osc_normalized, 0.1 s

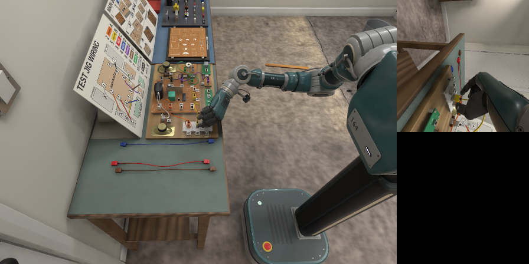R 465 -242 832, 80 7 -60, -1 100 10, 10, tips 14 29 124, 15 65 126, 6 43 73, -10 40 66, -21 39 59. Base. Camera 498 308 1550, -3 -57 -82, -100 3 1

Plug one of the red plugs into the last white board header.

[-0.047, 0.006, 0.039, -0.006, 0.026, 0.000, 0.78, 0.000, 0.000, 0.000, 0.000, 0.000, 0.000, 0.000, 0.000, 0.000, 0.000, 0.000, 0.000, 0.000, 0.000, 0.000, 0.000, 0.000, 0.000]
